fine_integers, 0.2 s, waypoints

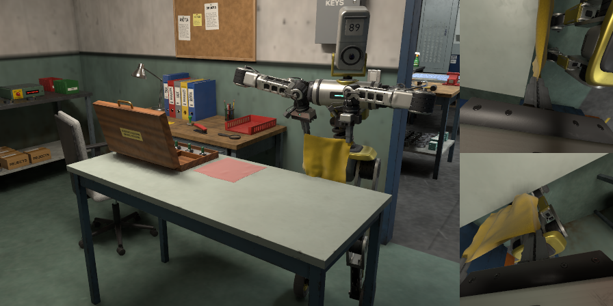R 200 -132 202, -31 11 -94, -37 -93 1, 2. L 230 66 198, 0 1 -100, -98 18 1, 2. Base. Camera 1953 413 680, -84 -45 -30, -47 88 -1
19971,-13222,20226,-29899,5794,5093,193,22970,6645,19833,-20092,24084,175,200,0,0,0

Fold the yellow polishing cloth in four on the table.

21059,-13474,18437,-29854,5833,4858,127,24060,6335,18046,-20084,24084,149,0,-1,-1,-2
